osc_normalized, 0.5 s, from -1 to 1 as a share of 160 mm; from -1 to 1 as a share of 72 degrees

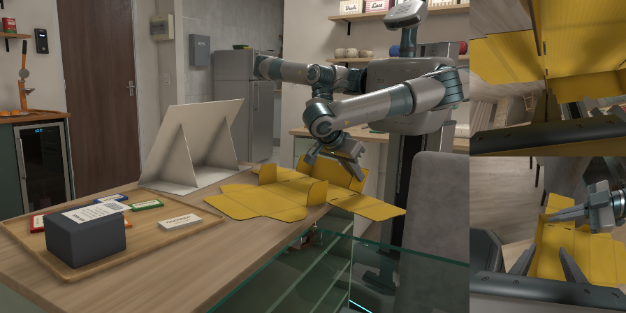R 578 74 118, 18 42 -89, 98 -7 16, 60. L 599 194 60, -72 -1 -69, -2 -100 3, 2. Base. Camera 1507 824 345, -57 -79 -21, -81 59 0

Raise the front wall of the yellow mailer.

[-0.111, 0.169, -0.329, -0.006, -0.117, 0.005, 0.06, 0.000, 0.003, -0.001, 0.000, 0.000, 0.000, 1.00, 0.000, 0.000, 0.000]
